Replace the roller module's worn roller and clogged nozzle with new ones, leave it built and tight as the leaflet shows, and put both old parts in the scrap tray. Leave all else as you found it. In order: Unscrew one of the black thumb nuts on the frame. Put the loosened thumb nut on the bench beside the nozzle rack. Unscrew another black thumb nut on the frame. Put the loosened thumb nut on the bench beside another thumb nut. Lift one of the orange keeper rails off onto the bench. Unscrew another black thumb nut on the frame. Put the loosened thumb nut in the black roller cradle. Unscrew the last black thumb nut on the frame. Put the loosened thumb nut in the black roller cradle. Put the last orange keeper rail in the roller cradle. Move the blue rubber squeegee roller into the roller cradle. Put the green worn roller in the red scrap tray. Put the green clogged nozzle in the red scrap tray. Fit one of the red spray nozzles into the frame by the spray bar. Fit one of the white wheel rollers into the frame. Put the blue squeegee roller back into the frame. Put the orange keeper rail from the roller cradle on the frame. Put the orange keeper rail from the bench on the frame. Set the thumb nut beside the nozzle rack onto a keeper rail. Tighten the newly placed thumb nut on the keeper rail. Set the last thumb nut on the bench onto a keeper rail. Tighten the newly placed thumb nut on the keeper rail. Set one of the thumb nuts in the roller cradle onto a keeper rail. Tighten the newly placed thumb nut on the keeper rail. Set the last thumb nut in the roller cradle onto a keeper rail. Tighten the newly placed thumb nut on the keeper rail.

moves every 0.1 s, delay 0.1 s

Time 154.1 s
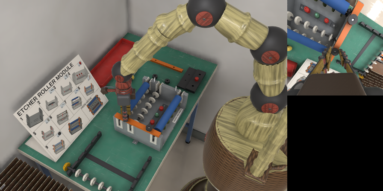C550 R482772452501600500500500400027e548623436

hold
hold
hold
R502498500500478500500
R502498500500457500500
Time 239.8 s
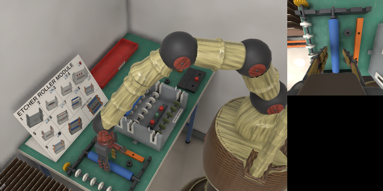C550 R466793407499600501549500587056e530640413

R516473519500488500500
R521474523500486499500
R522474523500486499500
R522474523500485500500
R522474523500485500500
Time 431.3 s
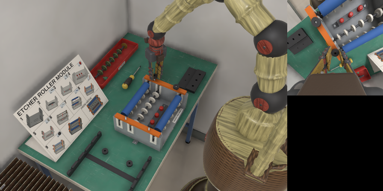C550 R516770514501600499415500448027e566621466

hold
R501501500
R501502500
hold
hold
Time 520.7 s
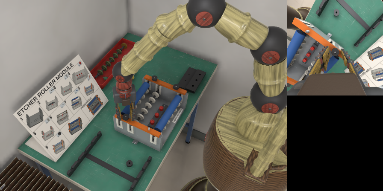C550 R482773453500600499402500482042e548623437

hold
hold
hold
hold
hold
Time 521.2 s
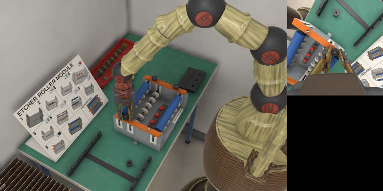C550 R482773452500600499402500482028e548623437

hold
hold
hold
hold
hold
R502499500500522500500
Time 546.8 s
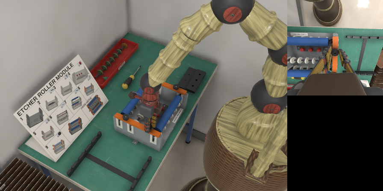C550 R508772438501600500457500410027e563614429

R502498501500543500500
R502498501500550500500
R502498501500551500500
R502498501500552500500
R503498501500552500500
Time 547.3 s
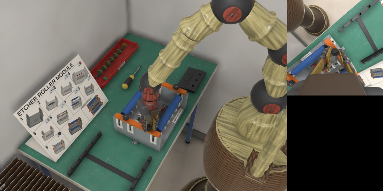C550 R508772438500600499406500467027e563614429

R503498501500551500500
R503498501500551500500
R503498501500551500500
R503498500500551500500
R504498500500552500500
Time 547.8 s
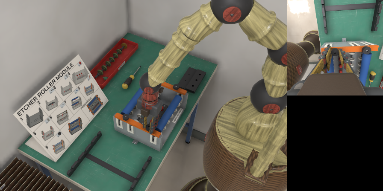C550 R508772438499600500419500558027e563614429

R504498500500552500500
R504498500500551500500
R504498500500551500500
R504498499500552500500
R504498499500552499500
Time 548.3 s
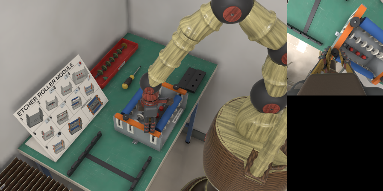C550 R508772438499600500491500600027e563614429

R503498499499551499500
R503498499499551500500
R503498498500551500500
R503498498499551500500
R503498498499552500500
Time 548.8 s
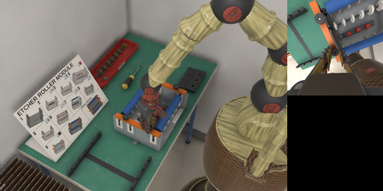C550 R508772438499600502577499564027e563614429

R503498499499552500500
R502498499499551500500
R502498499499551500500
R502498499499551501500
R502498499499552501500
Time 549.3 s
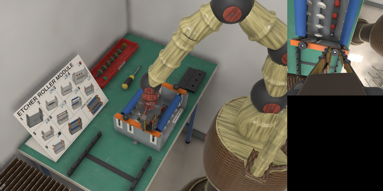C550 R509772438500600501594500465027e563614429

R502498499500552500500
R501498499500551500500
R502498499500551500500
R502498500500548501500
R502497500500530501500
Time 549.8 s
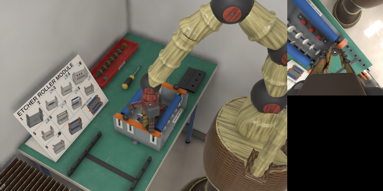C550 R508773438501600500525500403027e563614429

R502497500500511500500
hold
hold
R502497500500500500515
hold
hold
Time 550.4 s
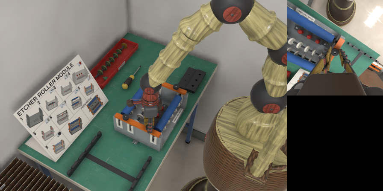C550 R508773438501600500507500400027e563614429

hold
hold
hold
hold
R501500501
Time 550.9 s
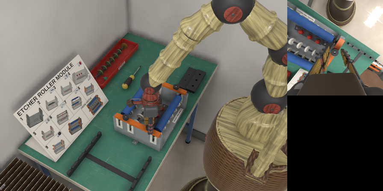C550 R508772437501600500508500400042e563614429

R501500501500496500500
R502499500500479500500
R502498500500460500500
R501498500500451500500
R501498500500449500500
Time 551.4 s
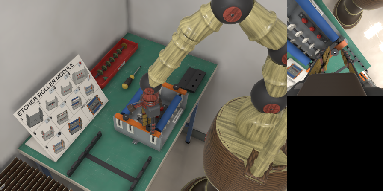C550 R508772437501600501547500411042e563614429

R501499500500449500500
R502499501500449500500
R502498501499450500500
R502498501499450500500
R501498500500449500500
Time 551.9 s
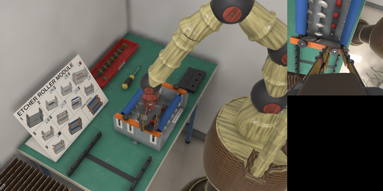C550 R509772437500600501598500478042e563614429

R501499500500449500500
R501499500500449500500
R502499501500449500500
R502498501500450500500
R502498501500450500500
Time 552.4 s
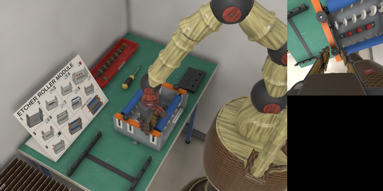C550 R509773438500600501567500574042e563614429

R501498500500449500500
R501499500500449500500
R501499500500449500500
R501498500500450500500
R501498500500450500500
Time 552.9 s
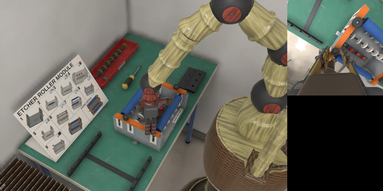C550 R509773438500600500487500599042e562614429

R502498501500449500500
R502498501500449500500
R502498500500449501500
R501499500500449500500
R502499500500450500500
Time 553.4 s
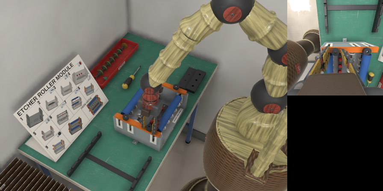C550 R509772438499600500407500538042e563614429

R501499500500450500500
R501498501500449500500
R501498501500449500500
R502498500500450500500
R502499500500450500500
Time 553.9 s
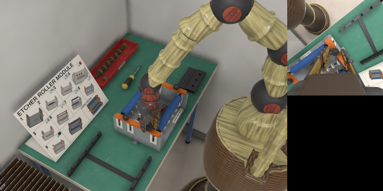C550 R508772438500600500416500446042e563614429

R501498500500453500500
R501498501500470500500
hold
R502499500
R502499500499500500476
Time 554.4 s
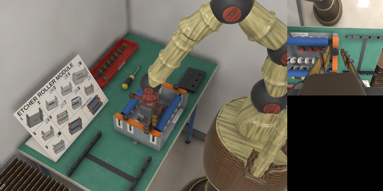C550 R508772438501600500457500410042e562614429

hold
hold
hold
hold
hold
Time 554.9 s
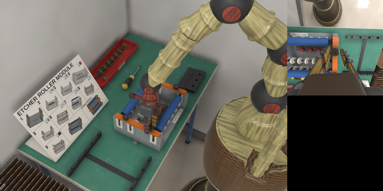C550 R508773438501600499457500410035e562614429

hold
hold
hold
hold
hold
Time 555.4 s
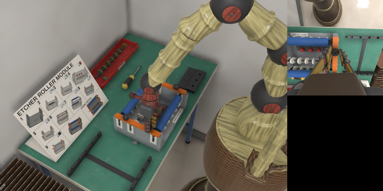C550 R508773438501600499457500410027e562614429

hold
R501498500500521501500
R501498500500543501500
R501498500500551500500
R502498501500551500500
R502498501500550500500
